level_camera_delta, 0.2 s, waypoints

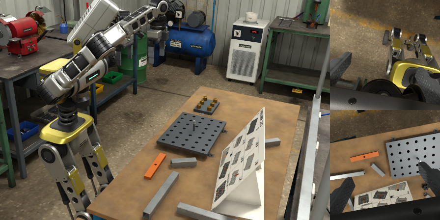R -15 467 1460, 0 100 0, 35 0 94, 110. L -178 574 1724, 0 100 0, -35 0 -94, 110. Base. Camera 915, 2 44 90, 100 -4 0

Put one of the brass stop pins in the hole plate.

R501500501500500500500 L500500501500500500500 B559502544
